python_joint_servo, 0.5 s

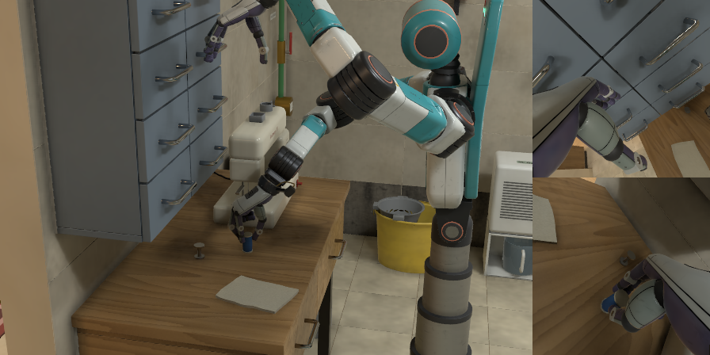R joints 76 22 -98 98 -144 60 -113, 523 61 44, 0 0 -100, 90 43 0, 20, tips 15 30 122, 24 64 123, 6 66 123, -8 30 74, -16 31 64. L joints 138 56 -88 94 95 -98 38, 483 278 570, 0 0 -100, -100 0 0, 93, tips 15 10 122, 21 -103 119, 4 -105 123, -13 -106 119, -28 -101 98. Torso joints 399. Camera 34 1845 905, 22 -91 -35, -97 -24 0
right.servo_j([1.319, 0.382, -1.712, 1.719, -2.506, 1.040, -1.974])
right.gripper.move(0.020)
right.move_thumb(0.015, 0.030, 0.122)
right.move_index(0.024, 0.064, 0.123)
right.move_middle(0.006, 0.066, 0.123)
right.move_ring(-0.008, 0.030, 0.074)
right.move_little(-0.016, 0.031, 0.064)
left.servo_j([2.403, 0.979, -1.536, 1.643, 1.652, -1.704, 0.670])
left.gripper.move(0.093)
left.move_thumb(0.015, 0.010, 0.122)
left.move_index(0.021, -0.103, 0.119)
left.move_middle(0.004, -0.105, 0.123)
left.move_ring(-0.013, -0.106, 0.119)
left.move_little(-0.028, -0.101, 0.098)
torso.move(0.399)

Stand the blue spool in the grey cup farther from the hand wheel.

right.servo_j([1.337, 0.389, -1.704, 1.740, -2.486, 1.057, -1.977])
right.gripper.move(0.005)
right.move_thumb(0.016, 0.044, 0.117)
right.move_index(0.022, 0.056, 0.121)
right.move_middle(0.006, 0.057, 0.120)
right.move_ring(-0.008, 0.028, 0.066)
right.move_little(-0.016, 0.030, 0.059)
